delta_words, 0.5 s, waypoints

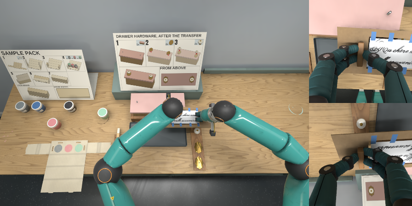R 231 783 284, 0 97 25, -100 0 0, 6, tips 0 -11 145, 12 12 146, -12 12 146. L 60 784 295, 0 97 25, 100 0 1, 6, tips 0 12 144, 12 -11 146, -12 -11 146. Base. Camera 956, 0 91 42, 100 0 0

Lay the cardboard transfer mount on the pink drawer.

R right 1 tipaway 0 close 6t500525486i500480490m500479490 L left 1 tipaway 0 close 6t500475486i500519491m500520491 B553577500
